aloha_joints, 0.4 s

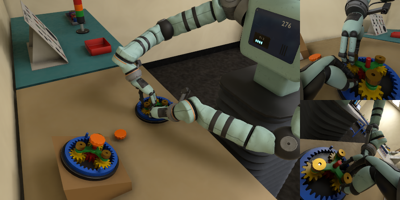R joints 50 46 -48 79 132 -99 -52, 454 -179 54, 0 0 -100, -41 91 0, 30, tips 13 18 105, 18 61 106, 4 60 106. L joints 41 12 -56 83 50 -43 68, 426 -148 17, -24 -64 -73, -93 36 -1, 0, tips 14 -30 104, 13 -48 106, 5 -36 62. Torso joints 332. Base. Camera 765 490 620, -35 -72 -60, -90 44 0
[0.714, 0.214, -0.978, 1.442, 0.877, -0.757, 1.179, 0.00, 0.014, -0.030, 0.104, 0.013, -0.048, 0.106, 0.005, -0.036, 0.062, 0.876, 0.798, -0.834, 1.375, 2.302, -1.726, -0.912, 0.37, 0.013, 0.018, 0.105, 0.018, 0.061, 0.106, 0.004, 0.060, 0.106, 0.332, 0.000, 0.000, 0.000]

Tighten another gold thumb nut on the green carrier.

[0.710, 0.202, -0.985, 1.415, 0.864, -0.746, 1.169, 0.03, 0.005, -0.029, 0.104, 0.012, -0.052, 0.106, 0.005, -0.037, 0.062, 1.034, 0.665, -0.955, 1.141, 2.531, -2.165, -1.189, 0.08, 0.013, 0.025, 0.104, 0.018, 0.051, 0.105, 0.004, 0.056, 0.105, 0.332, 0.000, 0.000, 0.000]
